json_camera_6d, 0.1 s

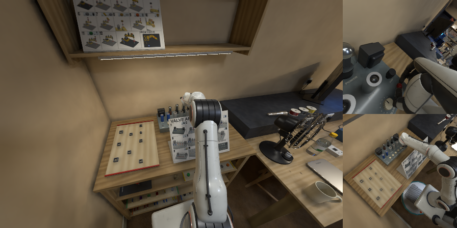R 229 55 1025, 0 79 61, 91 -25 34, 8, tips 24 45 155, 25 85 157, 9 65 89, -15 61 79, -32 60 72. Base. Camera 1545, 0 -79 -61
{"arm": {"position": [0.229, 0.055, 1.025], "rotation": [-0.423, -0.554, 0.718, 0.906, -0.254, 0.337], "gripper": 0.008, "thumb": [0.024, 0.045, 0.155], "index": [0.025, 0.085, 0.157], "middle": [0.009, 0.065, 0.089], "ring": [-0.015, 0.061, 0.079], "little": [-0.032, 0.060, 0.072]}, "base": [0.000, 0.000, 0.000]}

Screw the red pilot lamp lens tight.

{"arm": {"position": [0.229, 0.055, 1.025], "rotation": [-0.411, -0.556, 0.723, 0.912, -0.247, 0.328], "gripper": 0.000, "thumb": [0.026, 0.058, 0.149], "index": [0.028, 0.073, 0.151], "middle": [0.009, 0.065, 0.089], "ring": [-0.014, 0.062, 0.078], "little": [-0.031, 0.059, 0.072]}, "base": [0.000, 0.000, 0.000]}
